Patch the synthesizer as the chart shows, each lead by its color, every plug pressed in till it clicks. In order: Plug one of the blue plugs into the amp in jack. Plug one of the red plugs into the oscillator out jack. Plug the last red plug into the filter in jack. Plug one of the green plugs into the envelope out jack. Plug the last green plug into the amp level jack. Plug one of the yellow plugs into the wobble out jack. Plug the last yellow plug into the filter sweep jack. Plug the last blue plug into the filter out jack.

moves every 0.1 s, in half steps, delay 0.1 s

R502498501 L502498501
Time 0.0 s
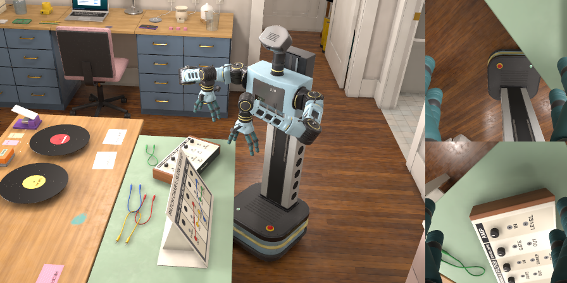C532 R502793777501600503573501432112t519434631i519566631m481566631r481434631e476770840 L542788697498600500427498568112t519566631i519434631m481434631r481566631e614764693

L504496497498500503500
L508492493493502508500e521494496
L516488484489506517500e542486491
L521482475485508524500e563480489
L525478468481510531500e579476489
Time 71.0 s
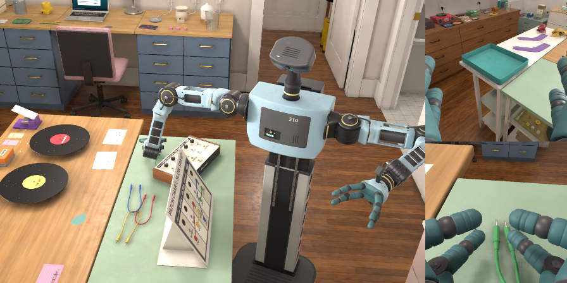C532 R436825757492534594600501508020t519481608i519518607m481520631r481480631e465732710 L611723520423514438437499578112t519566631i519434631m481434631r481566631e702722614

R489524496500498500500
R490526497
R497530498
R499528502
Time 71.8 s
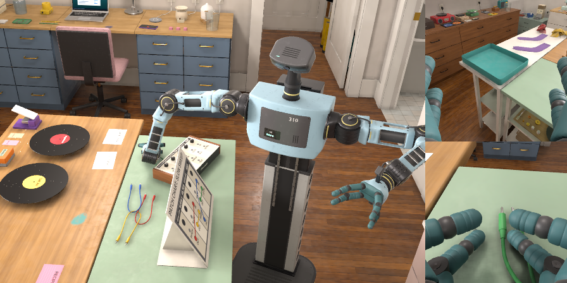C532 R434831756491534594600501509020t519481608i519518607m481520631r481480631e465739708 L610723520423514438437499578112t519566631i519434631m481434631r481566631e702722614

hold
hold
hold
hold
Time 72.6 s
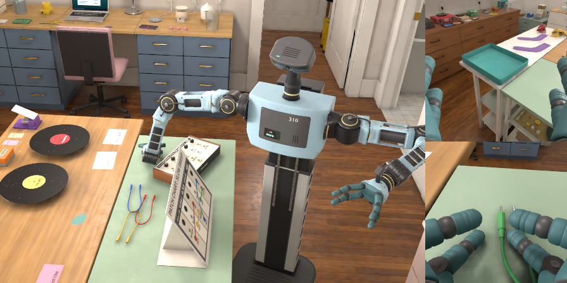C532 R435832757491534594600501509020t519481608i519518607m481519632r481480631e465738708 L610723520423514438437499578112t519566631i519434631m481434631r481566631e702722614

R516498513m500500499
R510500510
R506500510
R501500510
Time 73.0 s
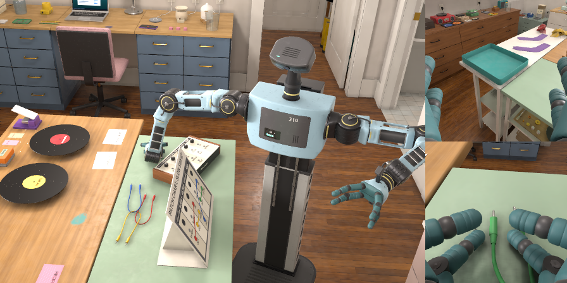C532 R437832759491534594600501509020t519481608i519518607m481519631r481480631e466738709 L611723520423514438437499578112t519566631i519434631m481434631r481566631e702722614

R495500513
R490500513
R491500511
hold
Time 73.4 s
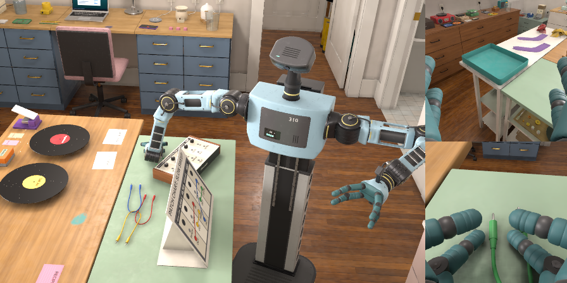C532 R436832760491534594600501509020t519481608i519518607m481519631r481480631e466738709 L611723520423514438437499578112t519566631i519434631m481434631r481566631e702722614

hold
hold
hold
hold
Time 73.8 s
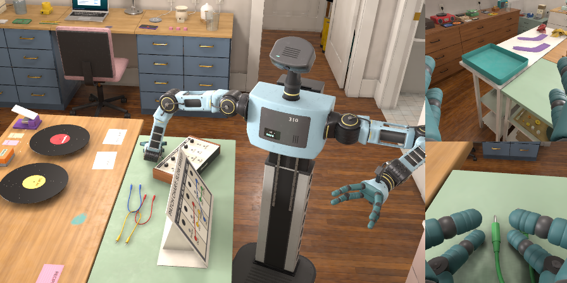C532 R436832761491534594600501509020t519481608i519518607m481519631r481480631e466738709 L610723520423514438437499578112t519566631i519434631m481434631r481566631e702722614

hold
R501500503
R501502503
hold
R502502501
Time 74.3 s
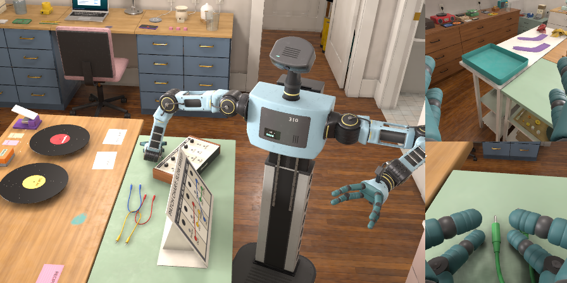C532 R436832761491534594600501509020t519481608i519518607m481519631r481480631e466739709 L611723520423514438437499578112t519566631i519434631m481434631r481566631e702722614

Rm500501501r500500501
hold
Rm500502502r500501501
hold
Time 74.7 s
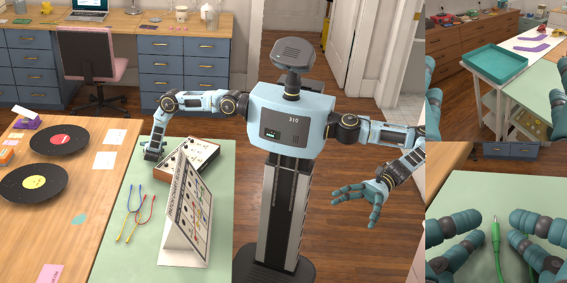C532 R436832761491534594600501509020t519481608i519518607m481519631r481480631e466739709 L611723520423514438437499578112t519566631i519434631m481434631r481566631e702722614

Rm500503501
hold
R501500503
hold
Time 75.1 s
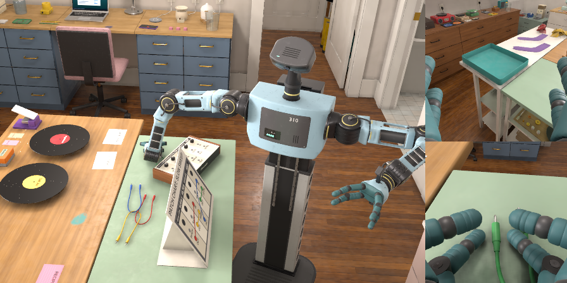C532 R436832761491534594600501509020t519481608i519518607m481519632r481481632e466739709 L611723520423514438437499578112t519566631i519434631m481434631r481566631e702722614

hold
Rm500500499r500499499
Rm500499498r500499498
R502498501r500498498
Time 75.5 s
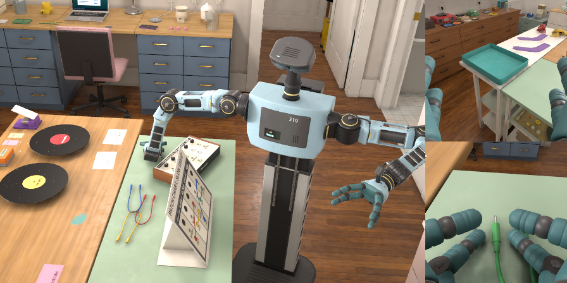C532 R436832761491534594600501509020t519481608i519518607m481520631r481480631e466739709 L611723520423514438437499578112t519566631i519434631m481434631r481566631e702722614

R502498501m500498498
Rm500500501r500500501
Rr500501501
hold
